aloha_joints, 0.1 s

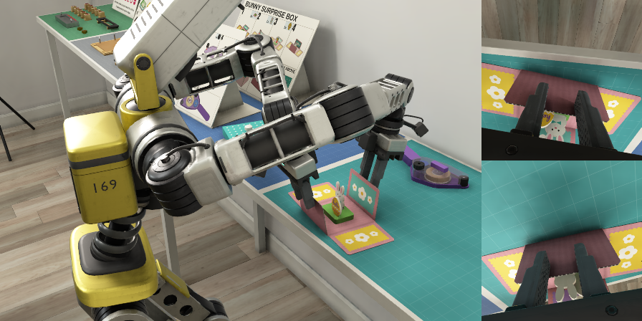R joints 111 14 -121 67 -51 88 38, 491 -99 68, -25 -2 -97, 7 -100 0, 29. L joints 104 -7 -93 100 89 -88 111, 331 -111 68, 25 2 -97, -7 100 0, 31. Torso joints 340. Base. Camera -92 -1053 713, 26 84 -47, 95 -32 -5
[1.808, -0.121, -1.629, 1.738, 1.548, -1.537, 1.931, 0.28, 1.936, 0.241, -2.114, 1.163, -0.890, 1.530, 0.665, 0.27, 0.340, 0.000, 0.000, 0.000]

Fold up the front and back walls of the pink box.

[1.809, -0.126, -1.627, 1.747, 1.550, -1.540, 1.944, 0.28, 1.928, 0.229, -2.113, 1.133, -0.891, 1.539, 0.651, 0.27, 0.340, 0.000, 0.000, 0.000]
